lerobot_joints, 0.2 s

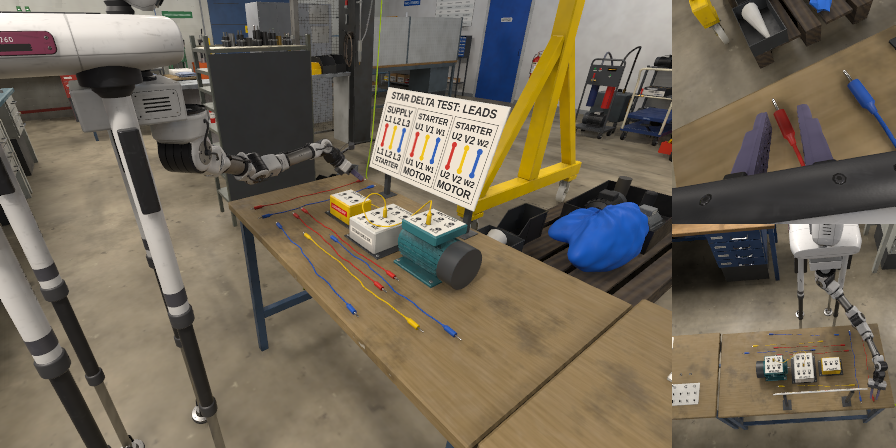R joints -45 61 51 46 -68 -51 -145, 997 263 30, 72 -20 -67, -26 -97 0, 27. Torso joints 682. Base. Camera 57 -961 610, 49 73 -47, 83 -56 -1
{"j1.pos": -45.4, "j2.pos": 60.6, "j3.pos": 50.9, "j4.pos": 46.0, "j5.pos": -68.1, "j6.pos": -50.9, "j7.pos": -145.1, "grip.pos": 24, "t1.pos": 681.8, "forward.pos": 0.0, "left.pos": 0.0, "turn_left.pos": 0.0}

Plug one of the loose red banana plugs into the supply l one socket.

{"j1.pos": -44.7, "j2.pos": 60.3, "j3.pos": 50.5, "j4.pos": 44.5, "j5.pos": -68.4, "j6.pos": -50.1, "j7.pos": -143.7, "grip.pos": 24, "t1.pos": 681.9, "forward.pos": 0.0, "left.pos": -0.2, "turn_left.pos": 0.0}
